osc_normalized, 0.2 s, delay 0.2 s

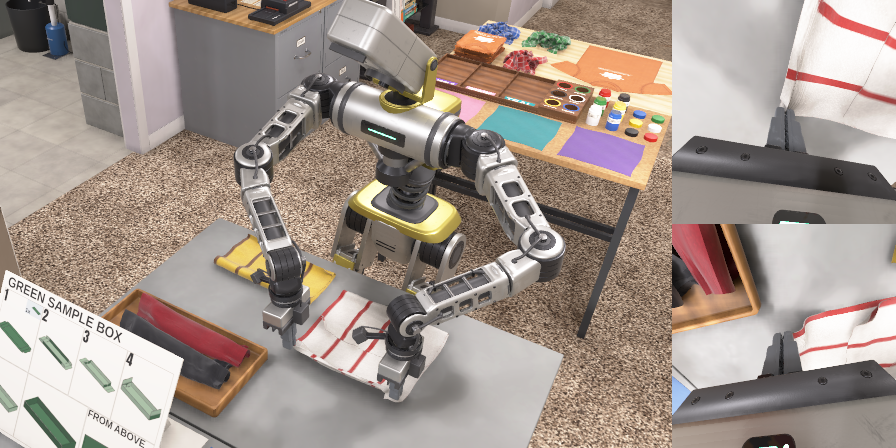R 512 50 872, -1 6 -100, -99 -11 0, 3. L 487 302 871, 0 0 -100, -99 -11 0, 2. Base. Camera 1328 688 1952, -67 -44 -59, -58 81 5

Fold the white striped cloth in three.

[-0.087, -0.004, 0.096, -0.007, -0.028, 0.001, 0.92, -0.079, -0.008, 0.096, 0.005, -0.031, -0.007, 0.95, 0.000, 0.000, 0.000]
